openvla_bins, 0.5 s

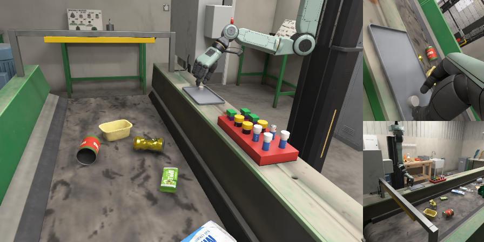R 97 -187 1267, -26 81 53, -67 24 -70, 17, tips 19 31 149, 20 82 150, 8 52 90, -14 49 79. Base. Camera 590, 5 -91 -41

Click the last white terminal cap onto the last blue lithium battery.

128 139 133 128 128 128 38 128 128 128 128 128 128 128 128 128 128 128 128 128 128 128
